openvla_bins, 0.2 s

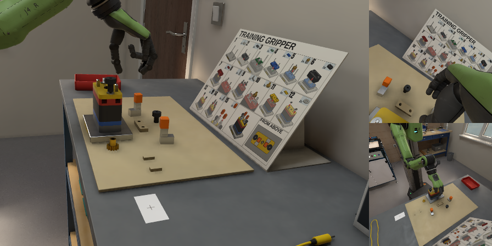R -128 -132 780, -9 93 36, 92 -6 39, 40, tips 15 19 124, 23 74 126, 6 75 125, -10 40 66. Base. Camera 340, 9 -93 -36

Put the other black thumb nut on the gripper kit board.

109 134 105 126 138 130 108 128 128 128 128 128 128 128 128 128 128 128 128 128 128 128
